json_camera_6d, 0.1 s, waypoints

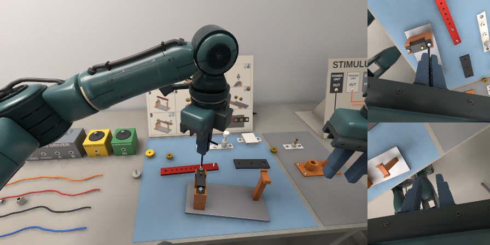R 291 93 312, 0 80 60, 96 16 -22, 26. L 44 56 380, 0 79 61, 59 -49 64, 3. Base. Head -6 37. Camera 1303, 0 -80 -60
{"right": {"position": [0.291, 0.093, 0.312], "rotation": [0.269, -0.579, 0.769, 0.963, 0.158, -0.218], "gripper": 0.026}, "left": {"position": [0.044, 0.056, 0.380], "rotation": [-0.807, -0.357, 0.470, 0.590, -0.491, 0.641], "gripper": 0.003}, "base": [0.000, 0.000, 0.000], "head": [-0.100, 0.650]}

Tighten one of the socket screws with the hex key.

{"right": {"position": [0.291, 0.092, 0.312], "rotation": [0.277, -0.574, 0.770, 0.961, 0.165, -0.223], "gripper": 0.026}, "left": {"position": [0.046, 0.063, 0.387], "rotation": [-0.764, -0.388, 0.516, 0.646, -0.455, 0.613], "gripper": 0.000}, "base": [0.000, 0.000, 0.000], "head": [-0.113, 0.650]}
